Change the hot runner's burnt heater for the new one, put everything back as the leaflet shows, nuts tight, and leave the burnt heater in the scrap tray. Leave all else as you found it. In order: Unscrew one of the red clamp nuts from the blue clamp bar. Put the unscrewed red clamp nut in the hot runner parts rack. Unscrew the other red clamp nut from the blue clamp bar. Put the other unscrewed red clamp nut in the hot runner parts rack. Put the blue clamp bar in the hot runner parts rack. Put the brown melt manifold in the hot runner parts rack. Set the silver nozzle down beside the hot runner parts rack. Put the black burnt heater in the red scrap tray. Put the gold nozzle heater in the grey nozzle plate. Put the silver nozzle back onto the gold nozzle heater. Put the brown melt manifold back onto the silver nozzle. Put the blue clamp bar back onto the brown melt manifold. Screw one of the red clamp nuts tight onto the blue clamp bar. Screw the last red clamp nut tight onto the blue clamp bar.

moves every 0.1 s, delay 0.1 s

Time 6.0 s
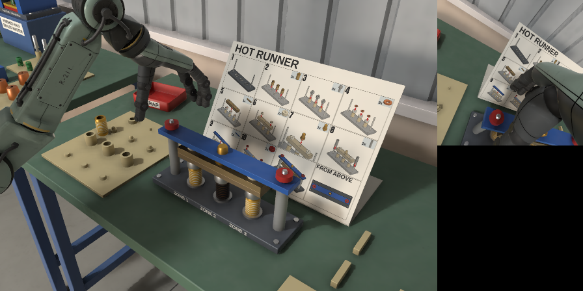C534 R471600442500600500581500558116t519487648i527625649m505626650r484626645e394602392

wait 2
Ri501500500m501500500r500488501
Ri502500500m502500500r500451492
Ri503500500m502500500r502431465
Rm502500500r503444438
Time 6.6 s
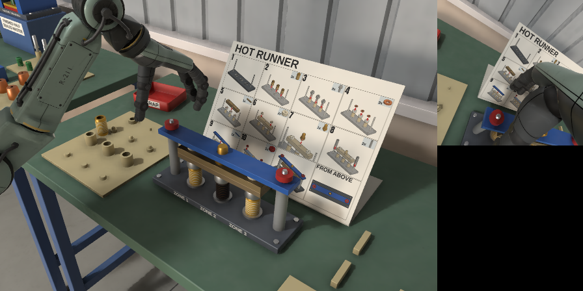C534 R471600442500600500581500558116t519487648i529625649m507626650r483588642e394602392

Rr504476447
hold
Rr500499493
Rr500500498
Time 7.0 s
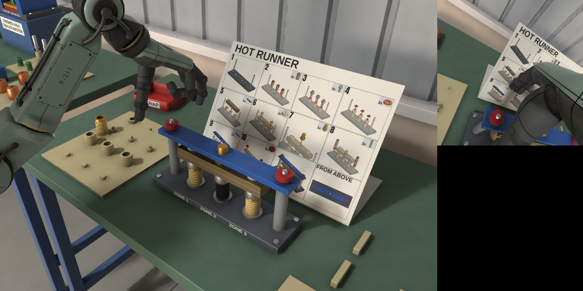C534 R471600442500600500581500558116t519487647i530625649m508626650r487549581e394602392

Rr500500499
R500501500e498498499
Re496496498
Re495494497
Re494493497
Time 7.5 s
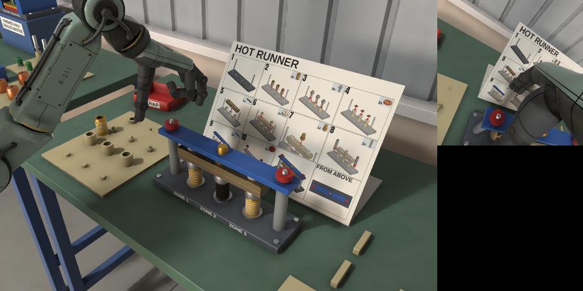C534 R471600442500600500581500558116t519487647i530625649m508626650r487549580e393601392

Re492491496
Re491490495
Re491489495
Re491489495
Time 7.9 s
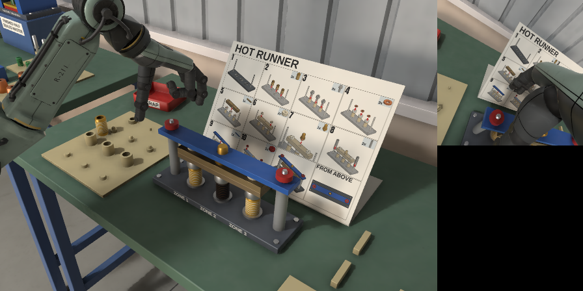C534 R471600442500600500581500558116t519487647i530625649m508626650r487549580e390597390

Re491488495
Re491487495
Re491487495
Re493489496
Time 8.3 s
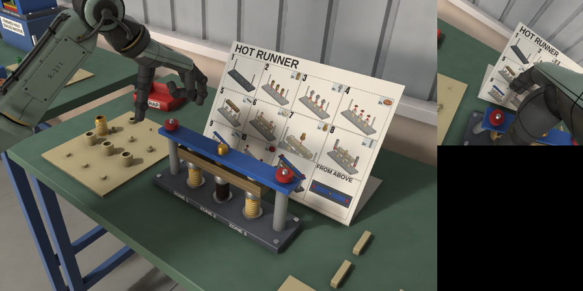C534 R471600442500600500581500558116t519487647i530625649m508626650r487549580e386591388

Re494491497
R500499500e495492498
Re497494498
hold
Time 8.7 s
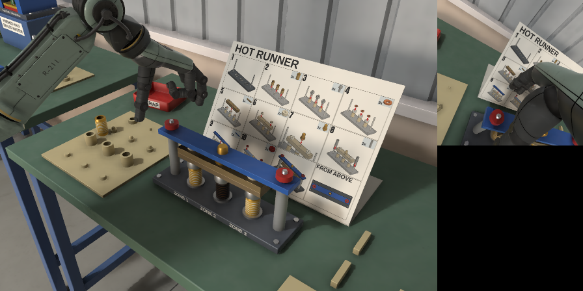C534 R471600442500600500581500558116t519487647i530625649m508626650r487549580e383586387

hold
hold
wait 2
R499499501
B500500499
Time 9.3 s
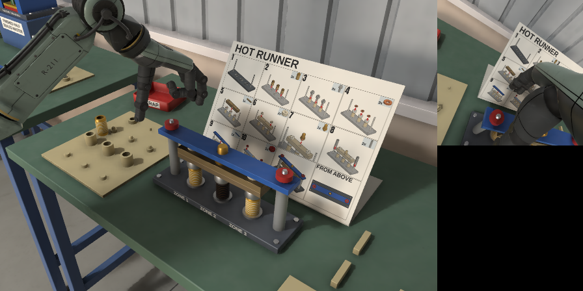C534 R471600442500600500581500558116t519487647i530625649m508626650r487549580e383586387

R499500501 B500500497
R499500501 B500500496
R498500501500499500500 B501500496
R498500503 B501500495
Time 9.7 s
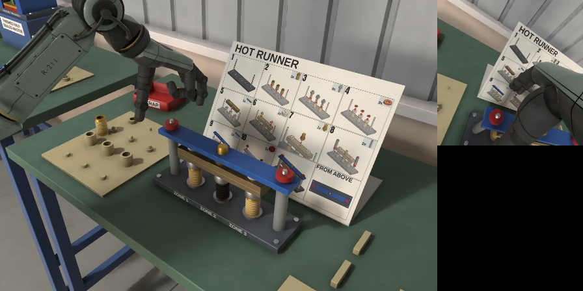C534 R471600442500600500582500557116t519487647i530625649m508626650r487549580e383586386

R497500505 B500500494
R496500505500499500500 B500500494
R495500505 B501500494
R495500506500499500500 B501500492
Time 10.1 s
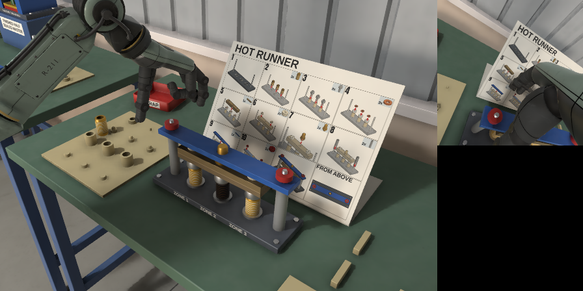C534 R471600441500600500582500557116t519487647i530625649m508626650r487549580e383586386

R496500507500498500500 B501500491
R495500507 B501500491
R494499508500498500500 B501500491
R493499509 B501500489
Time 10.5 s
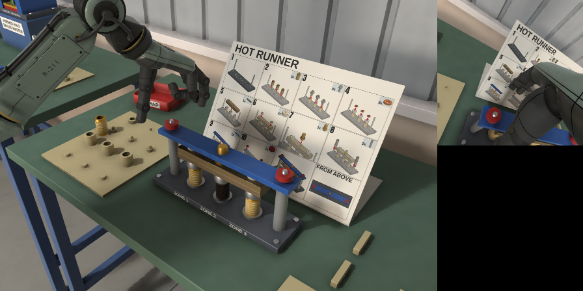C534 R472600440500600500582500557116t519487647i530625649m508626650r487549580e384586386

R493499510500498500500 B501500488
R492500510500498500500 B501500488
R491500512500498500500 B501500488
R491500513500497500500 B501500487
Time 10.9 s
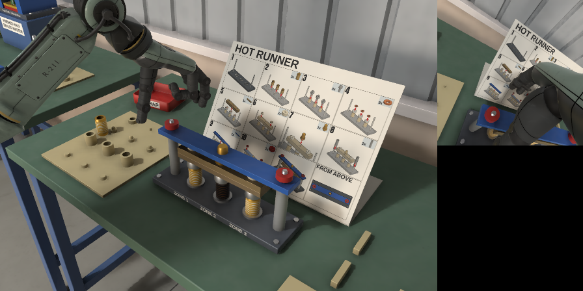C534 R472599440500600500582500557116t519487647i530625649m508626650r487549580e384586385

R491500513 B501500486
R490500513501498501500 B501500485
R490500514501497501500 B501500484
R490500514500497500500 B501500484
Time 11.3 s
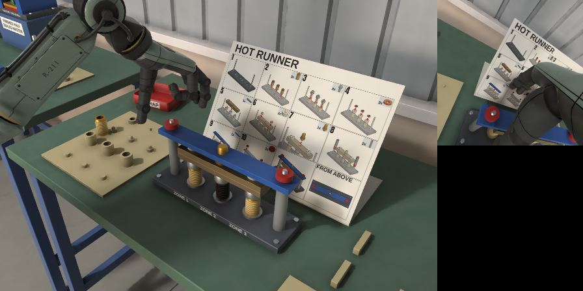C534 R472600439500600500583500556116t519487647i530625649m508626650r487549580e385587384

R489500515500496500500 B502500484
R488500517500496500500 B502500483
R488500517500497500500 B501500482
R488500517500497500500 B501500482
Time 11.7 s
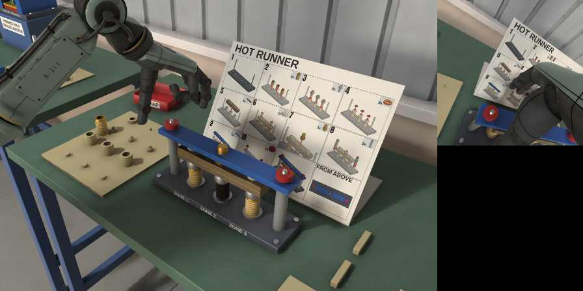C534 R473600439500600500583500556116t519487647i530625649m508626650r487549580e385587384

R487499518500496500500 B502500481
R487499518500496500500 B502500481
R487500519500496500500 B502500480
R486500520500496500500 B502500480
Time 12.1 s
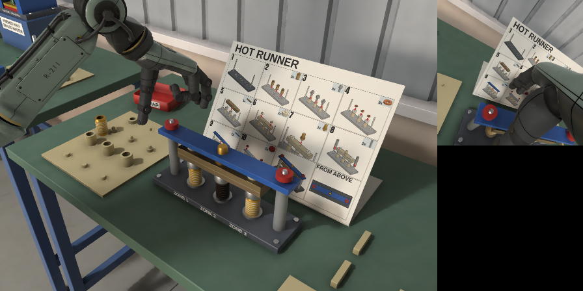C534 R473599438500600500583500556116t519487647i530625649m508626650r487549580e386587383

R485500520501496500500 B502500479
R485500520501496500500 B502500479
R485500521500496501500 B502500478
R485500522500496501500 B502500478
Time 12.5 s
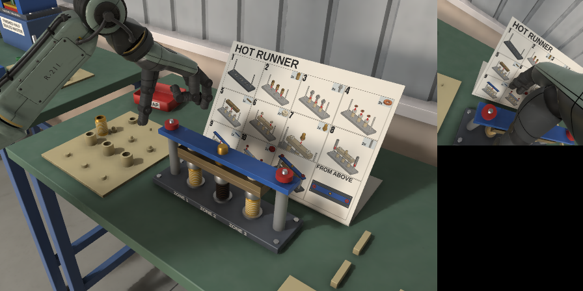C534 R473599438501600500583499556116t519487647i530625649m508626650r487549580e386588382

R485500522500496500500 B502500478
R484500522500496500500 B502500478
R484500522500495500500 B502500477
R484500523500495500500 B502500477
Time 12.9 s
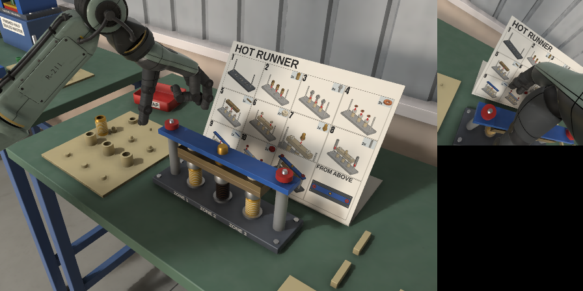C534 R473600438500600500583500555116t519487647i530625649m508626650r487549580e387588382

R484500523501495500500 B502500477
R483500523501495500500 B502500476
R483500524500496500500 B502500476
R483500524500496500500 B502500476
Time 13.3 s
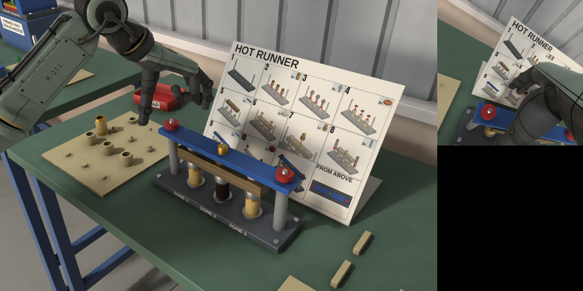C534 R474600437501600500583500556116t519487647i530625649m508626650r487549580e388588381

R483500524500495501500 B502500476
R483500524500495501500 B502500475
R483499525501495500500 B502500475
R482500525501495500500 B502500475
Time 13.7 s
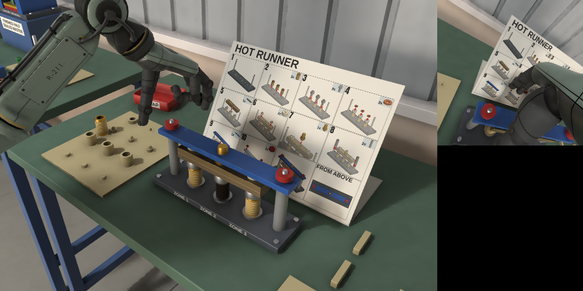C534 R474600437500600499584500555116t519487647i530625649m508626650r487549580e388588380

R482500525500495500500 B502500476
R482500526500495500500 B502500476
R482500526500495500500 B502500475
R483500525500495500500 B503500475
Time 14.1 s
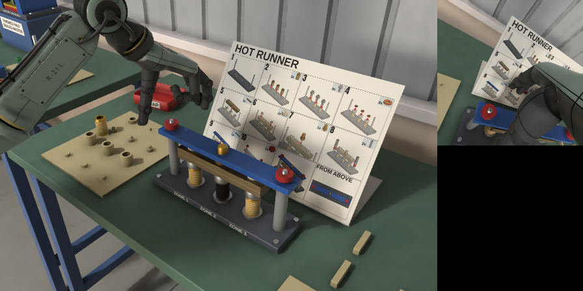C534 R473600438500600500583500555116t519487647i530625649m508626650r487549580e389588379

R483500524501495500500 B503500475
R482500525501495501500 B502500475
R482500525500495501500 B502500476
R482499525500495500500 B502500476
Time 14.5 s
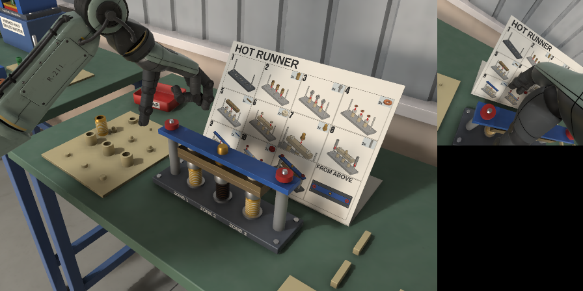C534 R474600437500600500584500555116t519487647i530625649m508626650r487549580e389588378

R482500525500495500500 B502500476
R483500525501495500500 B502500476
R483500524501495500500 B502500476
R482500524500495500500 B502500476
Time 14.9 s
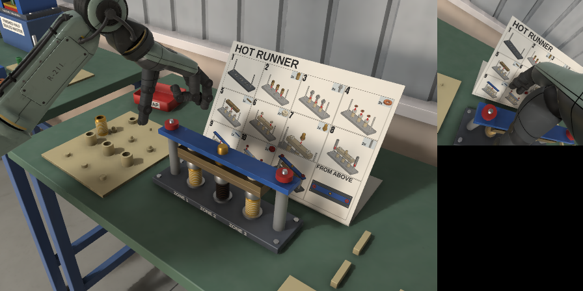C534 R473600438500600500583500555116t519487647i530625649m508626650r487549580e390588377

R482500524500495500500 B502500476
R483500524500495500500 B502500477
R483500524500495501500 B502500477
R484499524501495501500 B502500477
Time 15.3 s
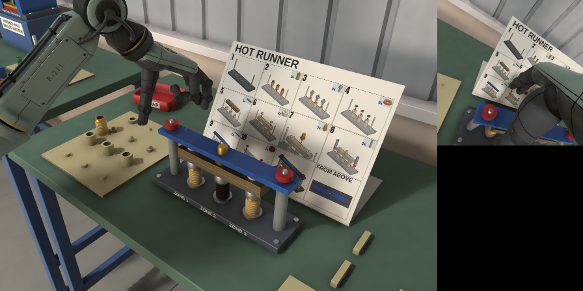C534 R473600438501600500583500555116t519487647i530625649m508626650r487549580e390588377

R484500523501495500500 B502500477
R483500523500495500500 B502500478
R483500523500496500500 B502500479
R484499523500496500500 B502500479
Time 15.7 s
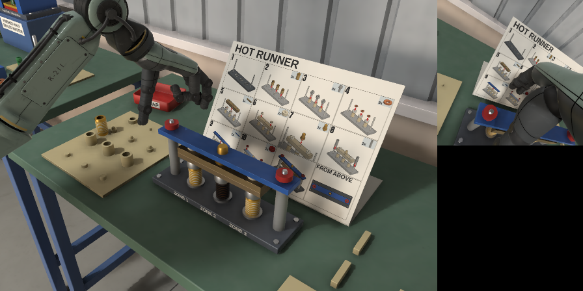C534 R473600438500600500583500556116t519487647i530625649m508626650r487549580e391588376

R485500522500495500500 B502500479
R485500521501496500500 B502500479
R485500520501496500500 B502500480
R485499520500496500500 B502500481
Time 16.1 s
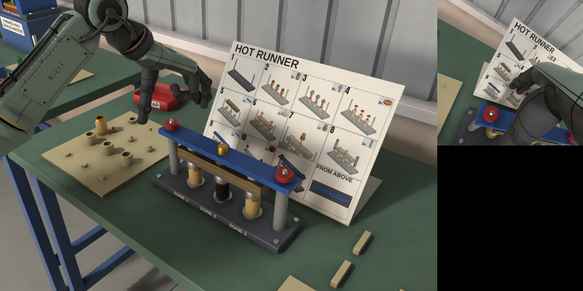C534 R473600439500600500583500556116t519487647i530625649m508626650r487549580e391587375

R485499521500496500500 B502500481
R486500521500496500500 B501500482
R487500519500496501500 B501500482
R486500518501496501500 B502500483
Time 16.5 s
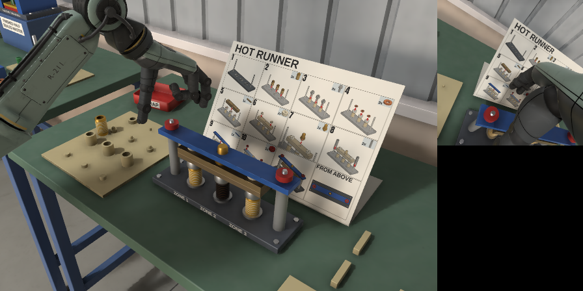C534 R473600440501600500583500556116t519487647i530625649m508626650r487549580e391587375

R487500517501496500500 B502500483
R488500517500496500500 B501500484
R488500517500497500500 B501500484
R487499517500497500500 B501500485
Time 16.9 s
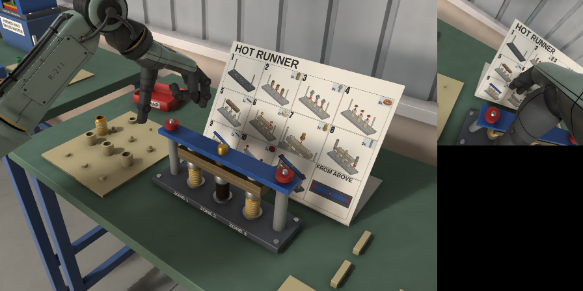C534 R472600440500600500582500557116t519487647i530625649m508626650r487549580e392587374

R488500516500497500500 B501500486
R489500515500497500500 B502500487
R490500514500497500500 B502500487
R491500513501497500500 B501500487
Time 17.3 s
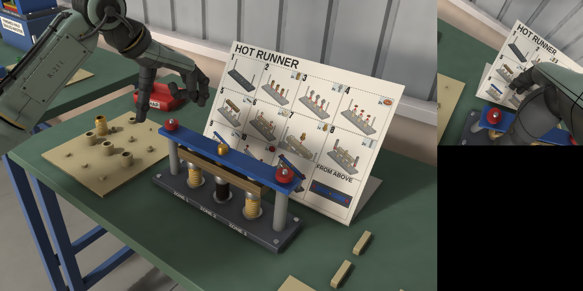C534 R472600441500600499582500557116t519487647i530625649m508626650r487549580e392586374

R491500512501497500500 B501500488
R490500513500497500500 B501500489
R491499512500498500500 B501500490
R492500511500498500500 B501500491
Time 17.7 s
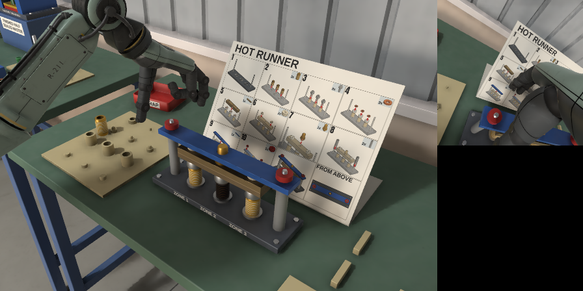C534 R471600441500600500582500558116t519487647i530625649m508626650r487549580e392586374

R493500511500498500500 B501500492
R494500509500498500500 B500500492
R494500508 B500500493
R494500508500498500500 B501500494
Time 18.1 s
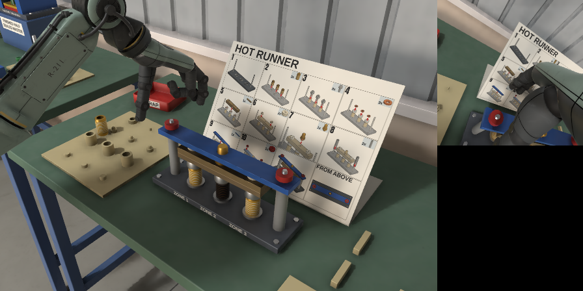C534 R471600442500600500582500558116t519487647i530625649m508626650r487549580e392586374

R494499507 B501500494
R496500505 B500500495
R496500505501499500500 B500500496
R496500505 B500500497
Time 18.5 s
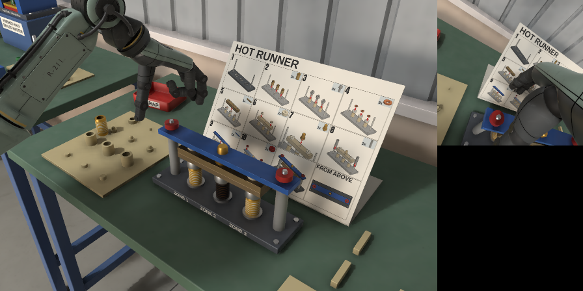C534 R471600443500600500582500558116t519487647i530625649m508626650r487549580e391586374

R497499504500499500500 B500500497
R498500503
R498500503500499500500
R500500498500500500500
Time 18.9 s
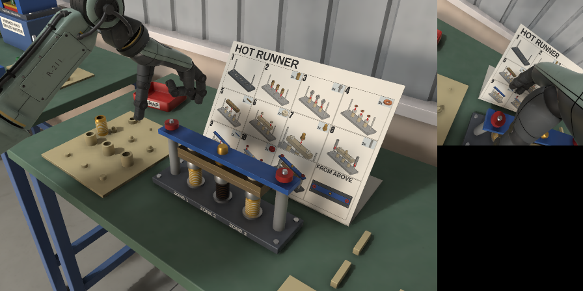C534 R470600443500600500581500558116t519487647i530625649m508626650r487549580e391586374

R502499494500501500500 B501500501
R502500495 B502500503
R500500498 B502500504
R499500499500501500500 B502500505
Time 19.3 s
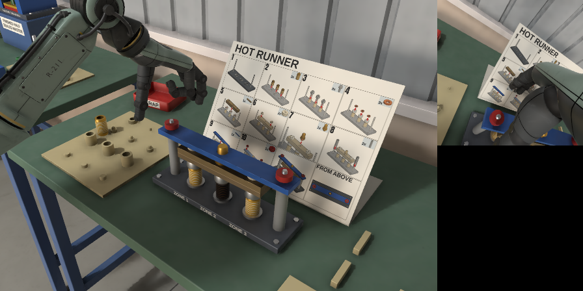C534 R470599442501600500581499558116t519487647i530625649m508626650r487549580e392586374

R499500499 B503500506
R499500498500501500500 B504500507
R500500496 B505500508
R501500496500501500500 B505500509
